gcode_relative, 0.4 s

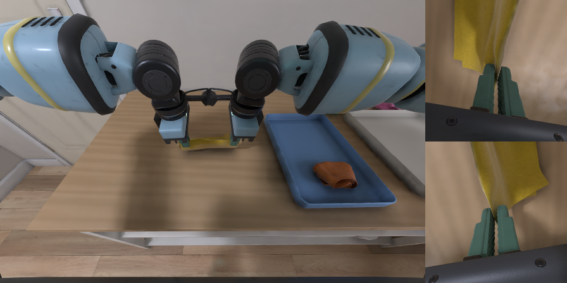R 515 -62 841, 13 7 -99, 99 2 13, 6. L 508 77 842, 13 -6 -99, -99 -3 -13, 7. Base. Head 0 49. Camera 239 0 1146, 66 0 -75, 0 -100 0

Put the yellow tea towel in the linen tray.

T1 G91 G1 X20.0 Y-0.5 Z43.6 A0.4 B3.6 C-0.4 S7.3
T2 G91 G1 X24.1 Y0.5 Z42.3 A-0.3 B3.3 C-0.9 S7.2
